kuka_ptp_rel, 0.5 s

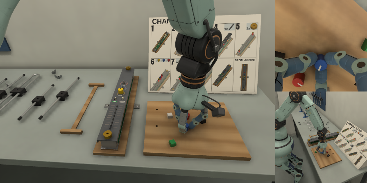R joints 25 33 112 7 28 -143, 395 -198 17, 0 0 -100, -37 93 0, 13, tips 0 -15 146, 12 7 146, -13 8 146. Torso joints 280. Base. Camera -8 -226 404, 76 34 -56, 38 -92 -5

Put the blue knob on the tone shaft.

PTP_REL {A1 -0.01, A2 -1.53, A3 0.30, A4 -0.28, A5 1.23, A6 0.33}
GRIP(0.4)
SET_thumb({thumb_x 0.0, thumb_y 13.0, thumb_z -7.6})
SET_index({index_x -16.2, index_y -10.1, index_z -13.2})
SET_middle({middle_x 15.3, middle_y -9.5, middle_z -11.8})
